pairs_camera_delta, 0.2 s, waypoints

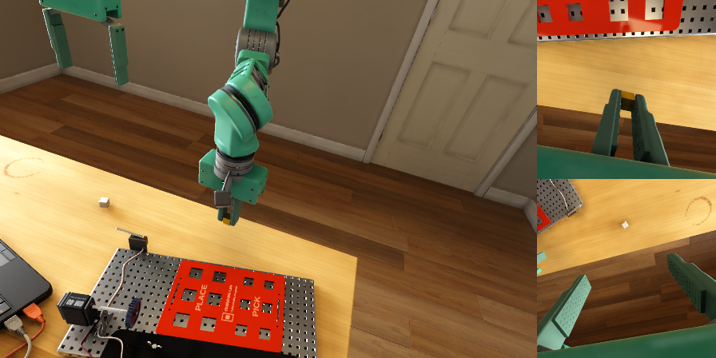R -302 -191 538, -15 79 60, -94 -31 16, 104. L -80 84 619, -16 78 60, -92 -34 20, 15. Base. Camera 516, 15 -78 -60

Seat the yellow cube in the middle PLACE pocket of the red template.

R: position x=+0 y=+0 z=+0 rotation rx=+0.1 ry=+0.0 rz=+0.0 | L: position x=+0 y=+24 z=-32 rotation rx=+0.8 ry=-4.3 rz=-3.3 grip=-5 | base forward=+0 left=+0 turn_left=+0.0
